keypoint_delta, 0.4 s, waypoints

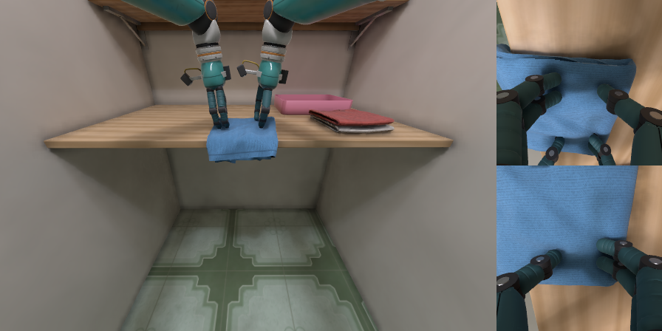R 38 113 504, -14 98 11, 0 -11 99, 39, tips 0 -29 145, 12 27 146, -12 28 146. L -73 114 502, 13 99 11, 0 -11 99, 40, tips 0 29 145, 12 -28 147, -12 -28 146. Base. Head 2 28. Camera 951, 0 47 88, 100 0 0

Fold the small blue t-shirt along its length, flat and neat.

R499502499500500505500502496t500504500i500495500m500496500 L500503500500501495500499505t500496500i500505500m500504500 B500500500 E500500
